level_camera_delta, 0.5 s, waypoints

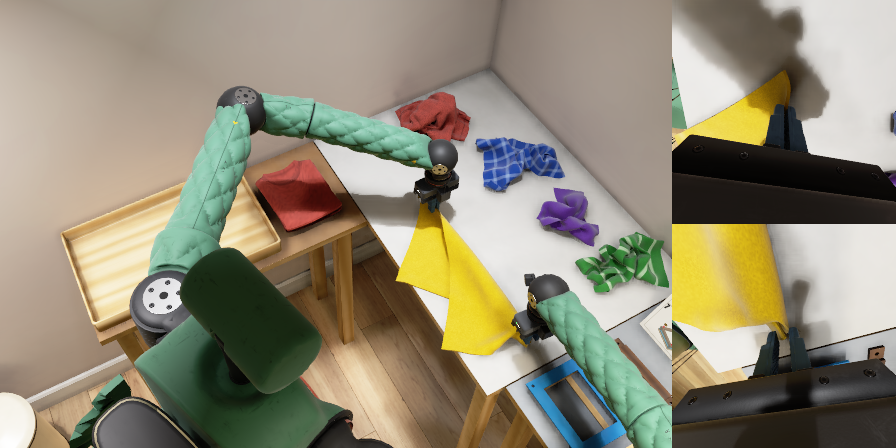R 413 1572 760, 1 100 0, 92 -1 39, 15. L 210 1568 1151, 0 100 0, 89 0 46, 3. Base. Camera 1620, -3 82 57, 100 4 0

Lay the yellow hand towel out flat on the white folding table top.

R466464500510497480537 L500501501500500500497 B500500500
